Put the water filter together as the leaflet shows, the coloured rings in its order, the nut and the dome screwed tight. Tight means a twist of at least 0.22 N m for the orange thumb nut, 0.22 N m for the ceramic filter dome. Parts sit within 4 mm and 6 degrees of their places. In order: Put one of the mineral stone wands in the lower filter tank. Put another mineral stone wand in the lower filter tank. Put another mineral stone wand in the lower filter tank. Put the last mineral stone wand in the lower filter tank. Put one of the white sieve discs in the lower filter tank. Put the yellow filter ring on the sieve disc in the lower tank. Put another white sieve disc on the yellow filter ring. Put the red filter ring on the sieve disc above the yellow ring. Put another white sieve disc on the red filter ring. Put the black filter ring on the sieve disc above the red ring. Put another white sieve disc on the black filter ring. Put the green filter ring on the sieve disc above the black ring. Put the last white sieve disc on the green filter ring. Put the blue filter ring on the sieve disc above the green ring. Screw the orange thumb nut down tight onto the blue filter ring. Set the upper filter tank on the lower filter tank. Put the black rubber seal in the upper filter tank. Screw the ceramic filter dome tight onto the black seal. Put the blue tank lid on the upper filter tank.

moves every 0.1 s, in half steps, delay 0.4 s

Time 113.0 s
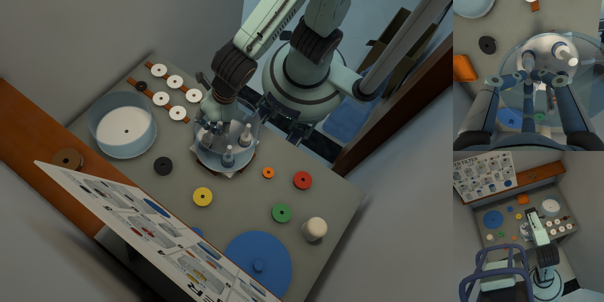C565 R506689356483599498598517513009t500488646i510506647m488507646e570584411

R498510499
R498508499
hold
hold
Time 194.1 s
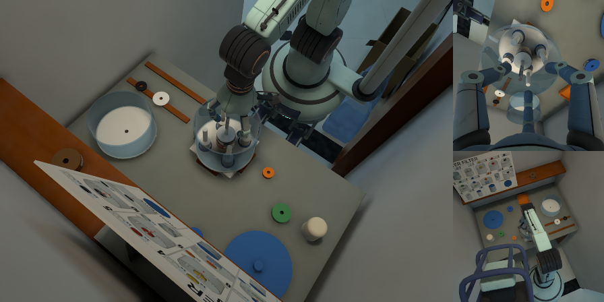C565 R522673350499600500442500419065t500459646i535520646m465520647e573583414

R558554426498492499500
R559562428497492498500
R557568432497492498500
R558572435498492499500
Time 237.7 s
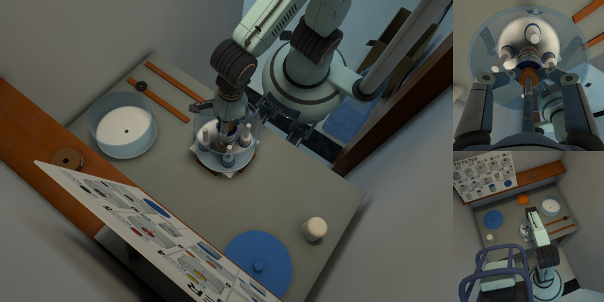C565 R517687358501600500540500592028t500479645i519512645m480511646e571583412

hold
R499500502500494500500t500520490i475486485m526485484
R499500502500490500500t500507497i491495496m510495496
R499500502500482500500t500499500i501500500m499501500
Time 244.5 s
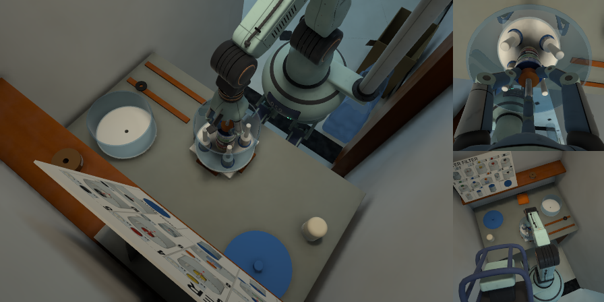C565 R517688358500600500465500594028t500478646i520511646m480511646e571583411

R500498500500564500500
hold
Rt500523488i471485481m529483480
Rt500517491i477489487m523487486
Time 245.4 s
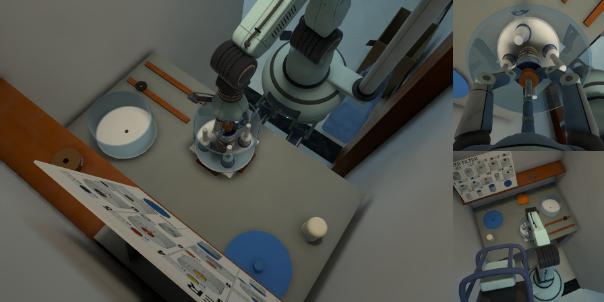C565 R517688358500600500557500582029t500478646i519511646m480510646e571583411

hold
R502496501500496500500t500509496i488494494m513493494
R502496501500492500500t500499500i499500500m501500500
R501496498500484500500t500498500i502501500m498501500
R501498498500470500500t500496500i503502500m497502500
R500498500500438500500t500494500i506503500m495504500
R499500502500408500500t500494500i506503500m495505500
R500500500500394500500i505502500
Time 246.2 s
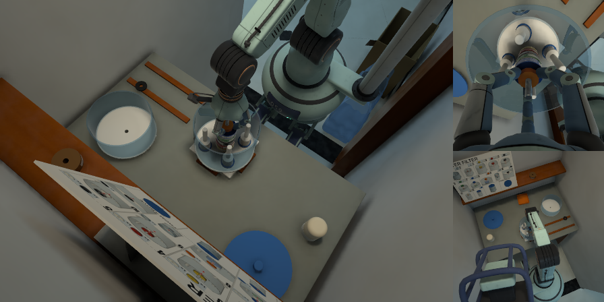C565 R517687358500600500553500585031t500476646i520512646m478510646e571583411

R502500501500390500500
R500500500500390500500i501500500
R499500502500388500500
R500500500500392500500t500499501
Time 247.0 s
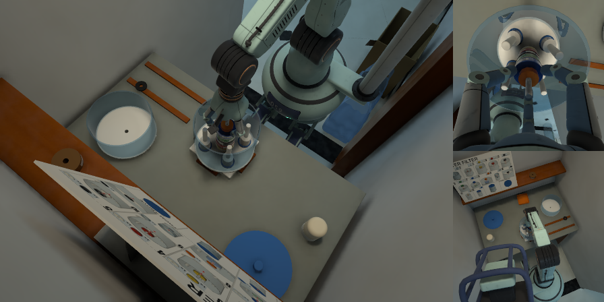C565 R517687358500600500429500571047t500469646i527516646m472516646e571583412

R500500500498390499500
R500500500498390499500
R500500500500390500500
R501500498500390500500
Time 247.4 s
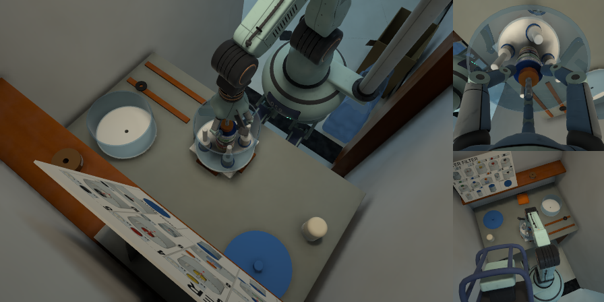C565 R517687358500600500400500496047t500468647i528516646m472516646e571583412

R501500498500390500500
R500500500500390500500
R500500500500390500500
R500500500500392500500
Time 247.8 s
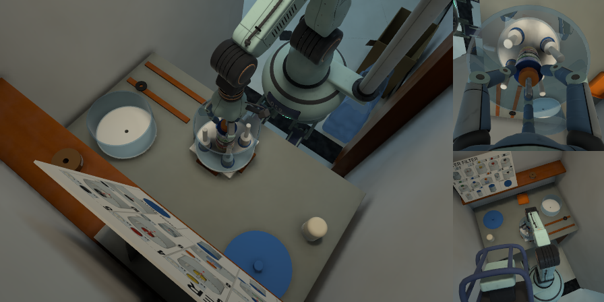C565 R517687358500600500435500424047t500468647i528516646m472516646e571583412

R500500500500392500500
R500500500500390500500
R500500500500388500500
R500500500500390500500
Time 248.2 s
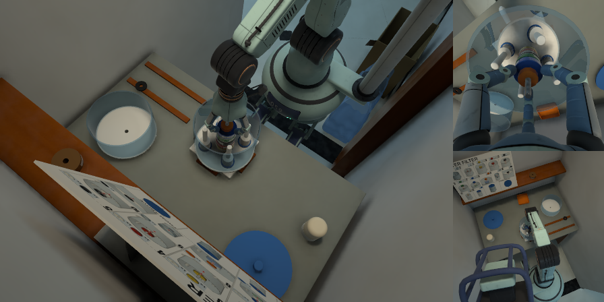C565 R517687357500600500512500401047t500468647i528516646m472516646e571583412

R500500500500392500500
R500500500500392500500
R502500501500390500500t500507500i496498501m505497501
R502500501500390500500t500513500i491495501m510494501
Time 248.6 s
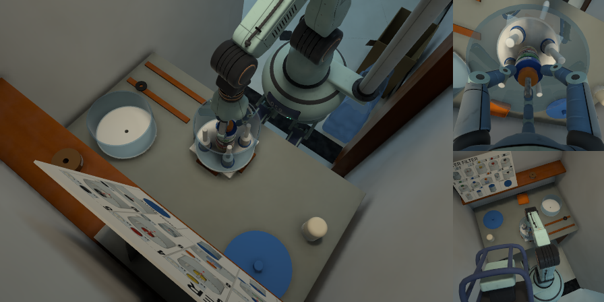C565 R517687357500600500581500441047t500468647i528516646m472516646e571583411

R500500500500396500500i490494500m510494500
R500500500498436499500t500501499i495497499m506497499
R500500500498478499500t500504499
Rt500512495i489493495m512493494
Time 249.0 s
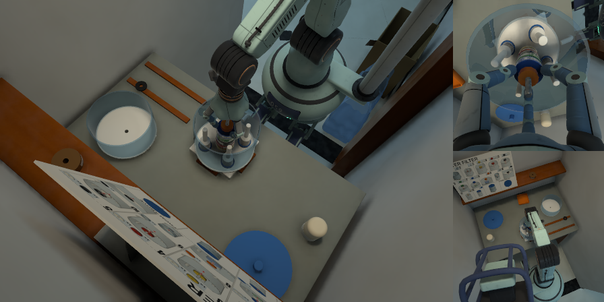C565 R517687358500600501598500519043t500472647i526515647m474515647e571583412

Rt500520491i480488489m521488488
Rt500527486i470482481m530483480
Rt500525487i472483482m529483481
R502498501500524500500m528483482
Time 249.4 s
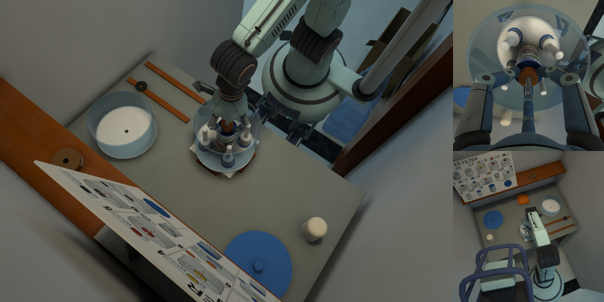C565 R517687358501600500583500555032t500476647i521512647m480511647e571583412

R502498501500566500500t500524488
R502498501502594501500i473484483m527484483
R502498501502602501500
R502498501500606500500
R502498501500606500500
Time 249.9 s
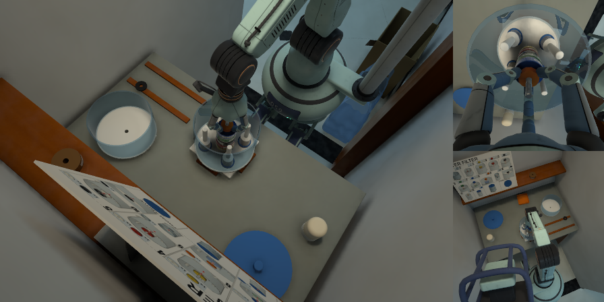C565 R517687357500600500590500543028t500478647i520511646m481511646e571583412

R502498501500606500500
R502498501500608500500
R502498501501606498500
R503498499501604498500t500523489i473485484m526483484
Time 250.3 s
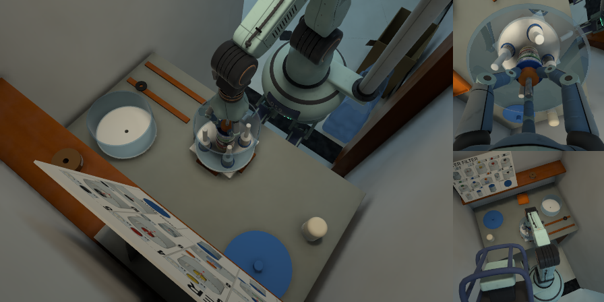C565 R517687358500600500595500469028t500478647i520511646m481511646e571583412

R501498498500606500500
R501498498500606500500
R501498498500606500500i474485484
R501498498500604500500i475485485m526485484
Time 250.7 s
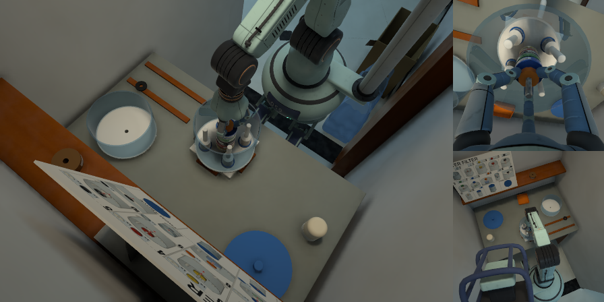C565 R517687358501600500545500411028t500478647i520511646m481511646e571583411

R501498498500606500500t500523489i476485485
R501500498500606500500
R501498498500604500500
R501498498500606500500
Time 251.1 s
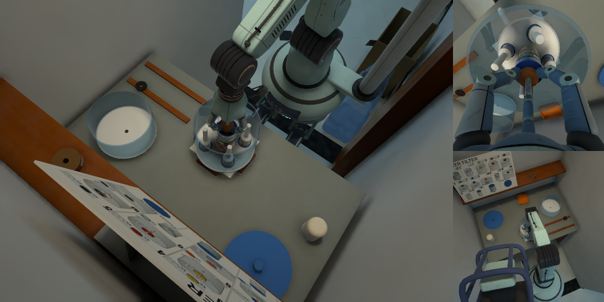C565 R517687358500600500469500405028t500478647i519511646m481510647e571583411

R501498498500606500500
R501498498500606500500
R501500498500606500500t500522490i476485486m525485485
R500498500499604502500
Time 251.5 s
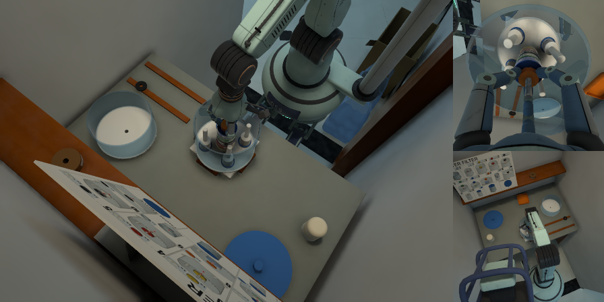C565 R517687358501600500411501455028t500478647i519511646m481511647e571583411

R500498500499604502500
R499500497500606500500
R499498497500606500500t500521490i477486486m523485486
R498498499500606500500t500520490
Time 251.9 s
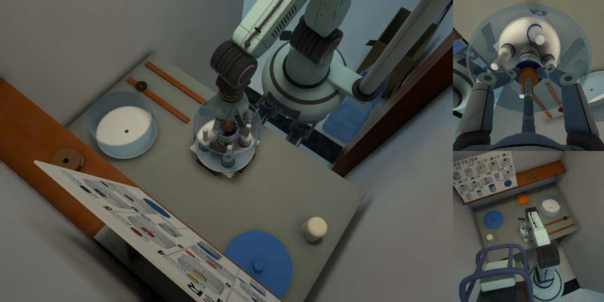C565 R517687358501600500405501532028t500478647i519512646m481511647e571583412

R498500499500606500500i478486487
R500498500500606500500m522485486
R500498500500606500500
R500498500500604500500
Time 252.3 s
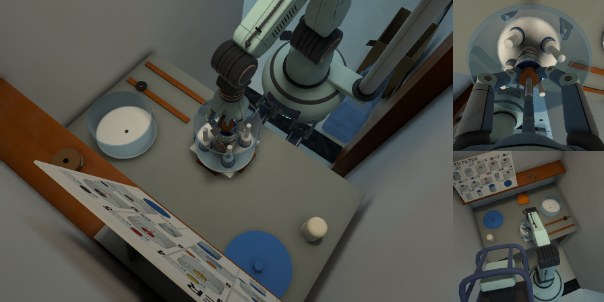C565 R517687358500600500456500590028t500478647i520512646m481511647e571583412

R500498500502580501500
R500498500502540501500
hold
hold
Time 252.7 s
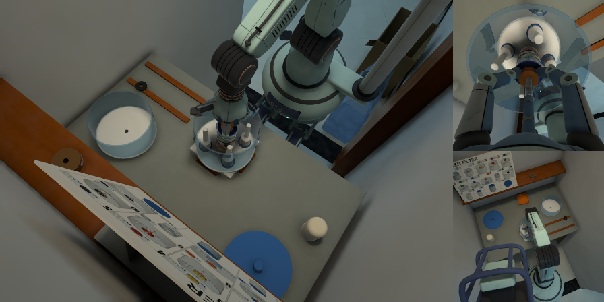C565 R517687358500600500532500595028t500478647i520512646m481511647e571583412

R500498500500496500500t500515494i482489491m517488491
R500498500500492500500t500505498i494496497m506496497
R500498500500484500500t500499500i501500500m499501500
R500500500500470500500t500497500i503501500m498502500
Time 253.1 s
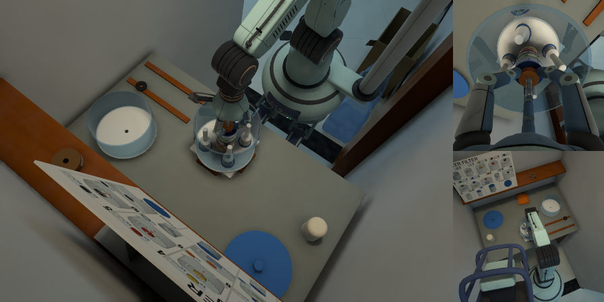C565 R517687358500600500557500582028t500478647i520512646m481511647e571583412

R500500500500438500500t500495500i504502500m496503500
R500500500500406500500t500491499i508504499m493505499
R500500500500394500500t500493499
R500500500501390498500i503501500m496502500
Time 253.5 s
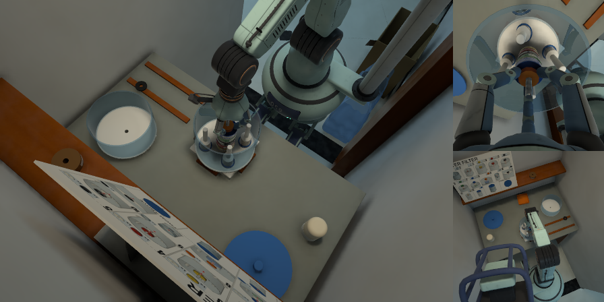C565 R517687358500600500549500587032t500476647i521513647m479512647e571583412

R500500500501388498500t500499500
R500500500498388499500t500501500
R500500500498390499500m501500500
R500500500500390500500
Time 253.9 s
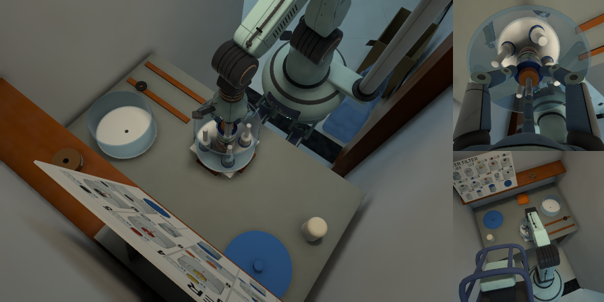C565 R517687358500600500483500599048t500468646i528516646m473516646e571583412

R500500500500390500500
R500500500500390500500
R499500502500390500500
R500502500500390500500
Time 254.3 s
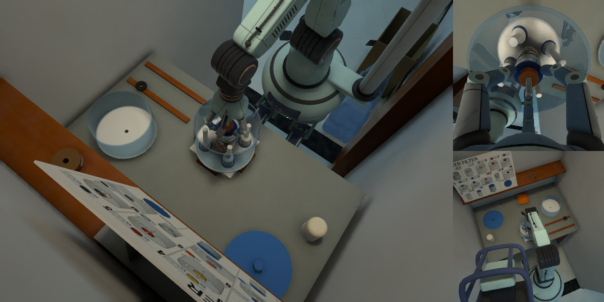C565 R517687358500600500416500554047t500469646i527516647m472516647e571583412

R500502500500388500500
R500500500500390500500
R500498500500392500500
R500500500500390500500
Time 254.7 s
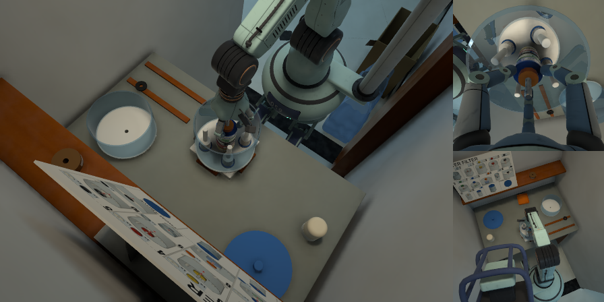C565 R517687358500600500403500475047t500469646i527516647m473516647e571583412

R500500500500390500500
R500500500500388500500
R500500500500388500500
R500500500500390500500
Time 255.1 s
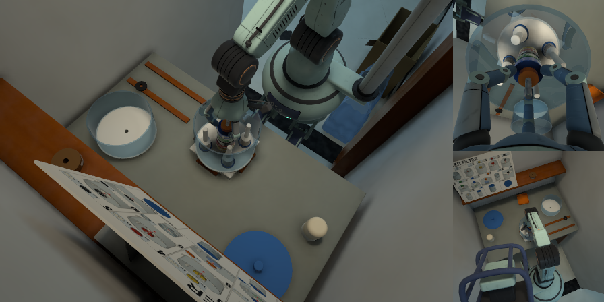C565 R517687358500600500452500412047t500469646i527516647m473516647e571583412

R500500500500392500500
R500500500502390501500
R500500500502390501500
R500500500500390500500
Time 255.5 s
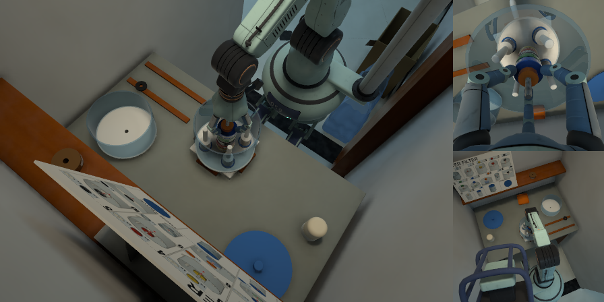C565 R517687358500600500533500406047t500469646i527516647m473516647e571583412

R499500502500390500500
R499500502500392500500t500506500i495497500m505497500
R500500500500390500500t500512500i490494500m510494500
R500500500500398500500t500509500i492496500m508495500
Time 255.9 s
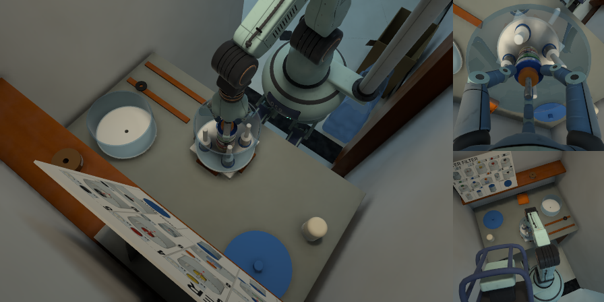C565 R517687358500600500592500460047t500469646i527516647m473516647e571583412

R500500500500436500500t500507497i490494496m510494496
R500500500500476500500t500515492i480488488m521489488
Rt500524486i470482478m532483478
Rt500526486i469481478m533482477
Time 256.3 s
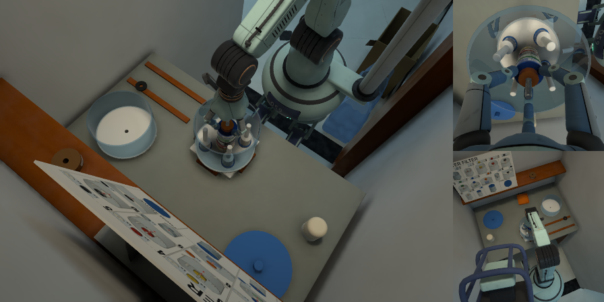C565 R517687358500600500592500539033t500476647i522512647m478513647e571583412

R500498500500508500500
R500498500500544500500
R500498500500584500500
R500498500500602500500i469482478
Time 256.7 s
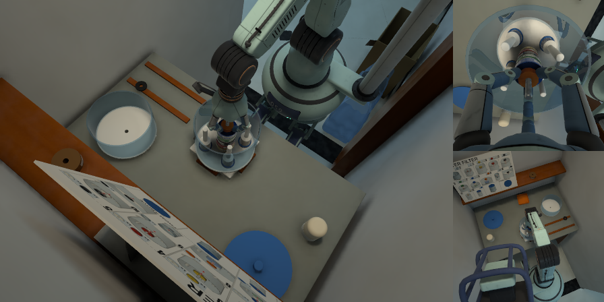C565 R517688358500600500583500556028t500478645i519511645m480511646e571583411

R500496500500604500500
R500496500500606500500
R500498500500608500500
R500498500500606500500
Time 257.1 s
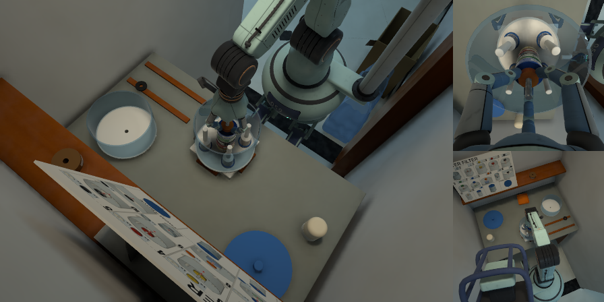C565 R517688358500600500598500518028t500478645i519511645m481512646e571583411

R500496500500606500500
R500496500500606500500
R500496500500606500500
R500496500500606500500
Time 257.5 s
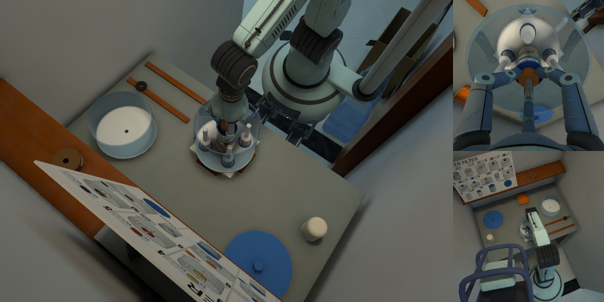C565 R517688358500600500582500443028t500478645i519510645m481512646e571583411

R500496500500606500500
R500496500500606500500
R500496500500606500500
R500496500500606500500
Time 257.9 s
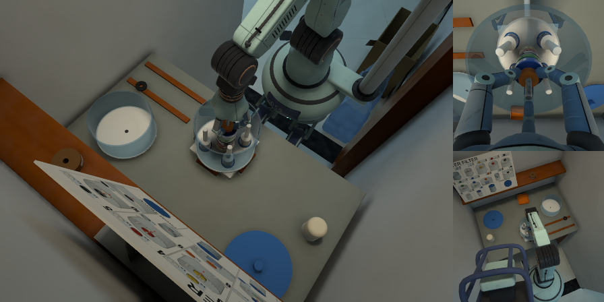C565 R517688358500600500518500402028t500478645i520510645m481512646e571583412

R500496500500606500500
R500496500500608500500
R500496500500606500500i469483478m530481478
R500496500500606500500
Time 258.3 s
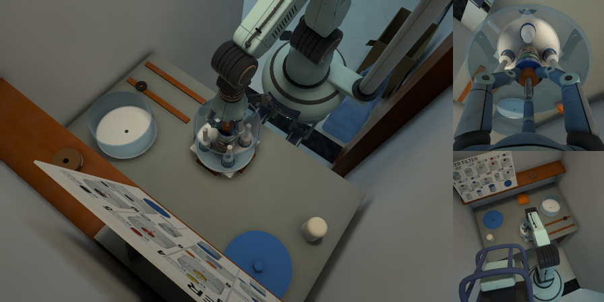C565 R517688358500600500443500418028t500478645i520510645m481512646e571583412

R500496500500606500500
R500496500500606500500
R500496500500604500500
R500496500500606500500
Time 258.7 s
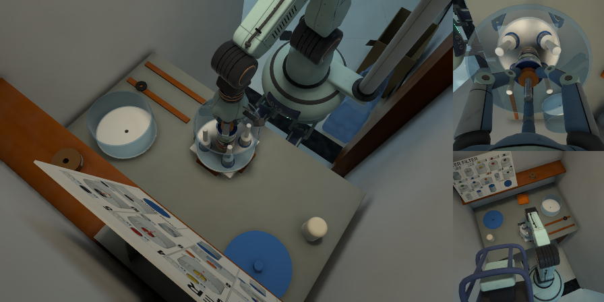C565 R517688358500600500402500483028t500478645i519510645m481511646e571583411

R500496500500606500500
R500496500500606500500
R500496500500608500500
R500496500500606500500
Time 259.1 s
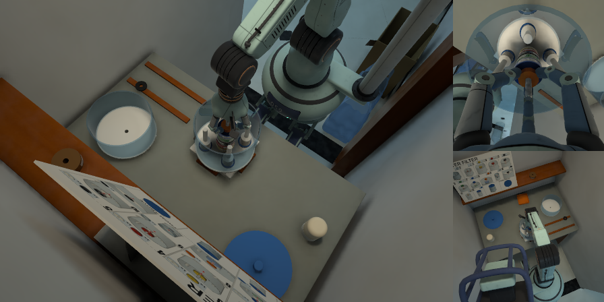C565 R517688358500600500418500558028t500478645i519511645m481511646e571583411

R500496500500606500500
R500496500500606500500
R500496500502598501500
R500496500500562500500
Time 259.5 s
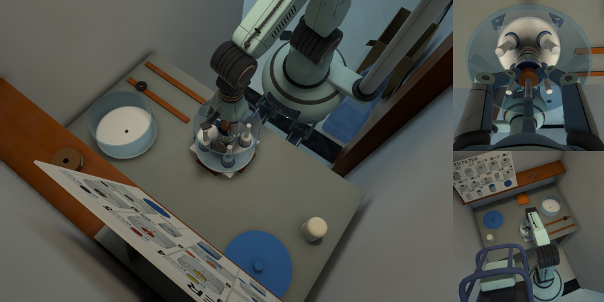C565 R517688358501600500483500599028t500478645i519511645m481511646e571583411

hold
Rt500524487i470483479m530481478
hold
Rt500519491i476486486m524485485
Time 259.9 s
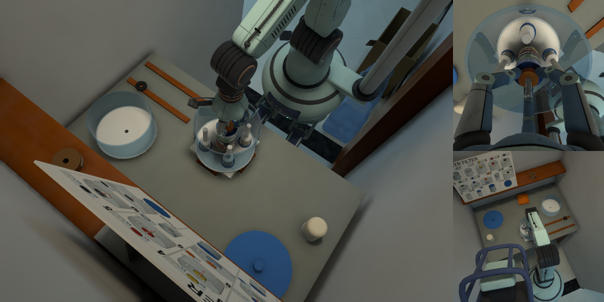C565 R517688358500600500553500585024t500480645i518509645m482510645e571583411

R500498500500496500500t500507497i491495496m509494496
R500498500500492500500t500499500i500500499m500500499
R500498500500484500500t500498499i502501499m498501499
R500498500500470500500t500496499i503501499m498502499
R502500501500438500500t500493500i506503500m495504500
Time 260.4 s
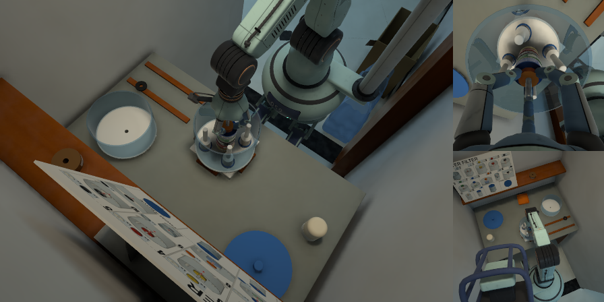C565 R517688358500600500556500583027t500479645i519510646m481511646e571583412

R502500501500408500500t500492501i507504501m494504501
R500500500500394500500t500495501i505503501m495503501
R500500500500390500500i502502501m498501501
R500500500500390500500
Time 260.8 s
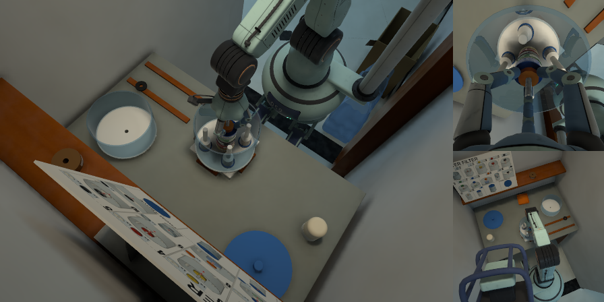C565 R517687358500600500539500592035t500475645i522512645m478513645e571583412

R500500500500390500500
R500500500500392500500
R500500500500390500500
R500500500500390500500
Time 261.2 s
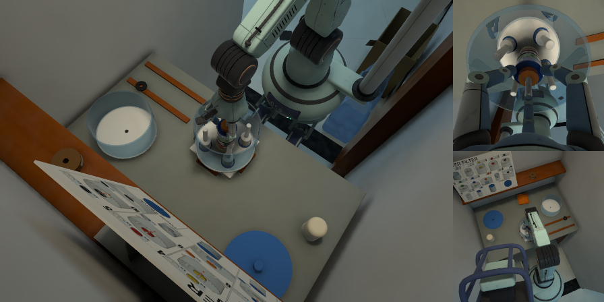C565 R517687358500600500462500593047t500468646i527516646m473516647e571583412

R500500500500390500500
R500500500500392500500
R500500500500390500500
R500500500500390500500
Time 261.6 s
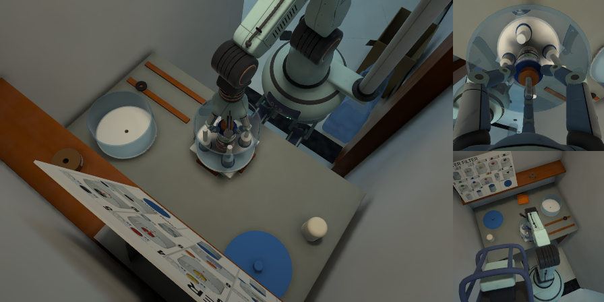C565 R517687358500600500407500536047t500468646i527516647m473516647e571583412

R500500500501388498500
R500500500501392498500
R500500500500390500500
R500500500500390500500
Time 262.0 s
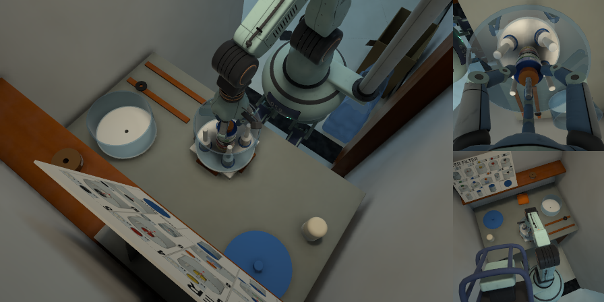C565 R517687358500600500410500456047t500468646i527516647m473516647e571583412

R500500500500390500500
R500500500500390500500
R500500500500392500500
R500500500500390500500
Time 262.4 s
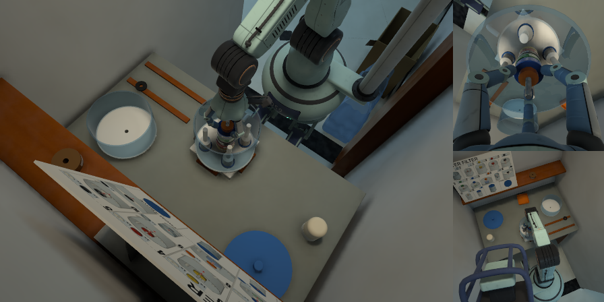C565 R517687358500600500471500404047t500468646i527516647m473516647e571583412

R500500500500392500500
R500500500500390500500
R500500500500390500500
R500500500500388500500
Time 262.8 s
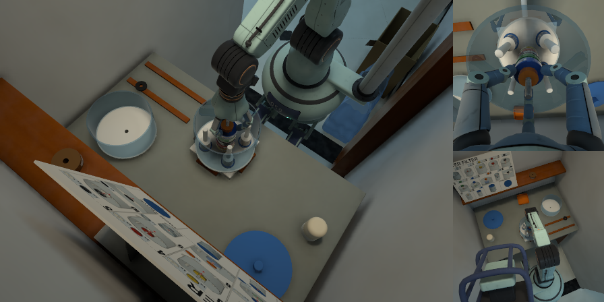C565 R517687358500600500550500413047t500468646i527516647m473516647e571583412

R500500500500390500500t500505501i495497500m505497500
R500500500500392500500t500511501i490494500m511494500
R500500500500398500500t500511500i490494500
R500500500500434500500t500504498i494496498m506496498
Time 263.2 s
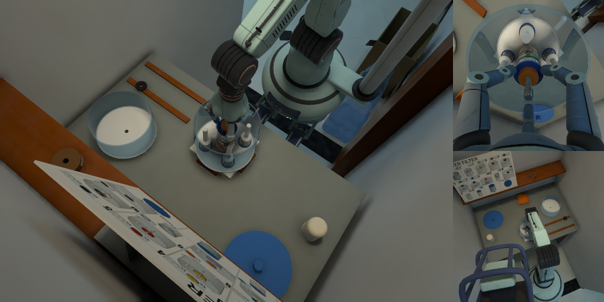C565 R517687358500600500598500478047t500468646i527516647m473516647e571583412

Rt500512494i484490492m516491491
R500500500500496500500t500521489i474484483m527485482
Rt500526487i470482479m532483478
Rt500526486i468481477m533482477
